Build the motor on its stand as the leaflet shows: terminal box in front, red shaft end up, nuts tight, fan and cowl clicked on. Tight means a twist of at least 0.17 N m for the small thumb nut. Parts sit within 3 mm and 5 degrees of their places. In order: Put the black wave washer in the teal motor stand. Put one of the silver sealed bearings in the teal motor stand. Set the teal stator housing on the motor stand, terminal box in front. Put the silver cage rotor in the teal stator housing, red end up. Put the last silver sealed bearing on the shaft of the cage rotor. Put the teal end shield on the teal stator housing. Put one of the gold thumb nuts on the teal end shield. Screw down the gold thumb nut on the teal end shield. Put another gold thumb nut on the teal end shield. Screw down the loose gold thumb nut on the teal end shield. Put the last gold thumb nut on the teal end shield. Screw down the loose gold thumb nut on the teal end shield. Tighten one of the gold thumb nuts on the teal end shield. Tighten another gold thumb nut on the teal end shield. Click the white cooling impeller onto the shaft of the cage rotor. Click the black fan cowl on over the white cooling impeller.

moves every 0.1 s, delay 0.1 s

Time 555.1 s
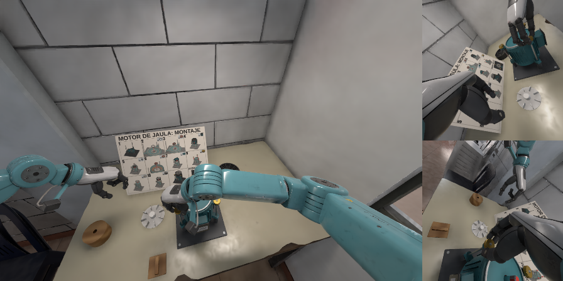C539 R472619304499600500408499539020t515528625i521563625m504564625e567584295 L416615319500600500430500428021t515478625i515429625m506456574e367559239

Rt500502500m500501500
Rt500505499i499498499m500499500
Rt500509497i499495498m500498499
hold
Rt500506499i500497500
Rt499506499i500497500
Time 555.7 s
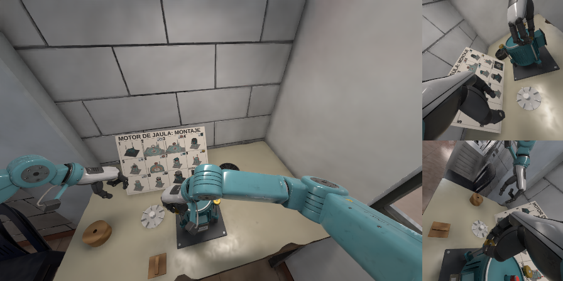C539 R472619304499600500408500539012t516534623i521559624m504562624e567584295 L415615319500600500430500428021t515478625i515429625m506456574e367559239

Ri500496499
Rt499507498m500498500
R500501502m500497500
Rt499507498
Ri499496499
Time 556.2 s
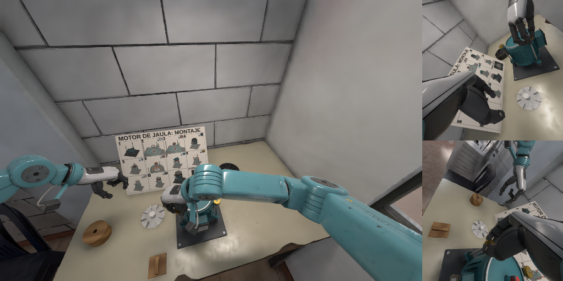C539 R472619304499600500408499538010t517534624i521558624m504561625e567584295 L416615319500600500430500428021t515478625i515429625m506456574e367559239

hold
hold
hold
Ri500497499
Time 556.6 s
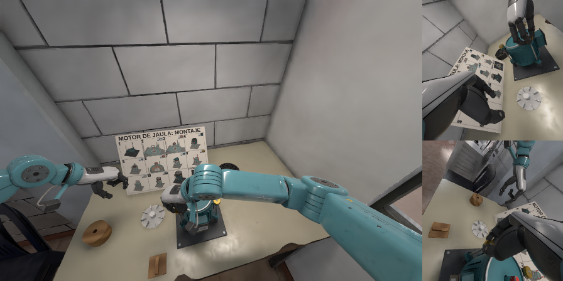C539 R471619304499600500408499538010t517534624i521558624m503560625e566584295 L415615319500600500430500428021t515478625i515429625m506456574e367559239

Rt498506498
Ri500498500
Rt498505499
hold
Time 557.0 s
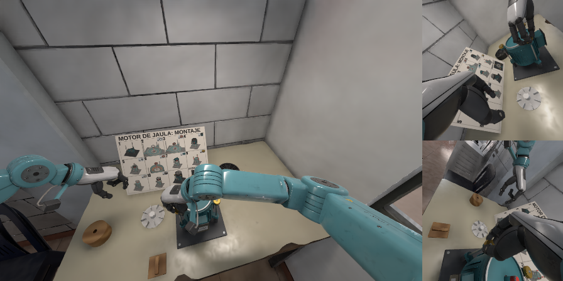C539 R471619304499600500408499538010t517534624i521558625m503560625e567584295 L415615319500600500430500428021t515478625i515429625m506456574e367559239

Rm501499500
Rt498504499
Ri500499500
Rt498503499
hold
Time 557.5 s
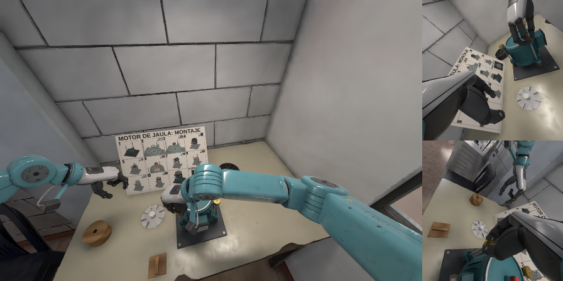C539 R472619304499600500408499538011t517533624i522559625m504561625e567584295 L416615319500600500430500428021t515478625i515429625m506456574e367559239

Rt499502500
hold
Ri499499500
Rm500499500
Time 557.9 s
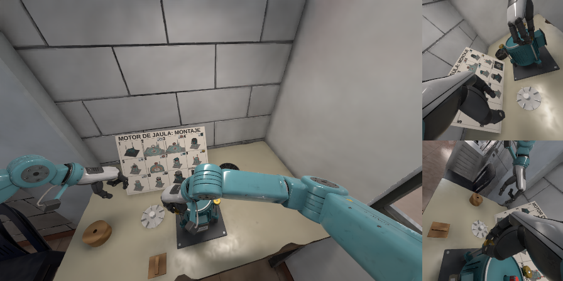C539 R472619304499600500408499539013t517532625i522559626m504561625e566584295 L415615319500600500430500428021t515478625i515429625m506456574e367559239

Rm500498500
Ri500498499
Rt499502499i500500499m500499500
Rt499503499i500498499m500499499
hold
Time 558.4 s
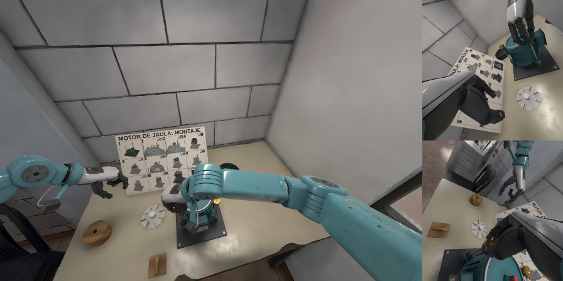C539 R472619305499600500408499539013t517532625i521560625m504560626e567584295 L415615319500600500430500428021t515478625i515429625m506456574e367559239

hold
Rm500498500
hold
hold
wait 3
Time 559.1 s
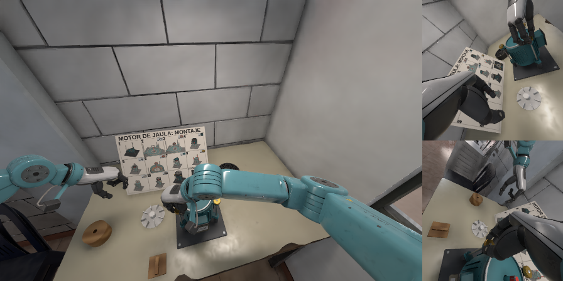C539 R472619304500600500408500539012t517532625i522559625m504560626e566584295 L416615319500600500430500428021t515478625i515429625m506456574e367559239

hold
hold
hold
hold
hold
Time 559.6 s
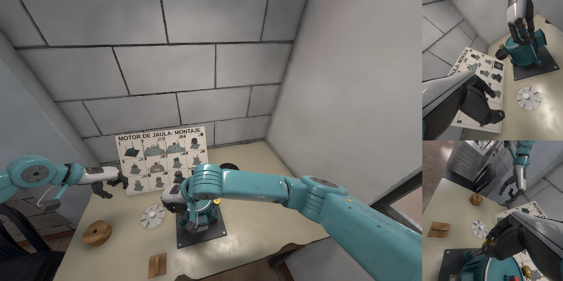C539 R472619304500600500408500539012t517532625i522559625m504560626e566584295 L415615319500600500430500428021t515478625i515429625m506456574e367559239

hold
Rt498502499i499500500m500500499
hold
Rt499503500i500498500m500499500
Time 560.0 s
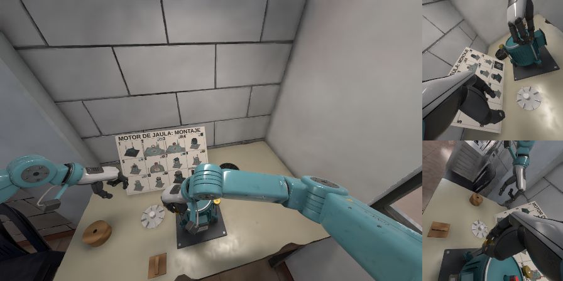C539 R472619304499600500408499539013t516532625i521560626m504561625e567584295 L416615319500600500430500428021t515478625i515429625m506456574e367559239

hold
Rt499504499
hold
hold
R500500500
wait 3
Rt498505499
Rt499502500i500498500m500499500
Rt500499500i500501500m500501500
hold
Rt500498500i500502500m500502500
Rt500498500i500502500m500502500
Rt500496500i500504500m500504500
